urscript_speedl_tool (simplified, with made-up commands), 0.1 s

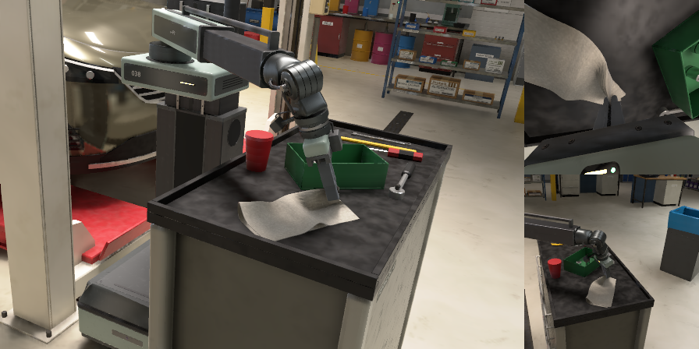R 191 416 994, 38 92 5, 17 -13 98, 3. Camera 1414, 3 36 93, 100 -9 0

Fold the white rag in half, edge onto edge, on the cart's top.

speedl(in_tool([0.007, 0.027, 0.012, 0.08, 0.12, -0.16]), a=5)
rq_move(245)
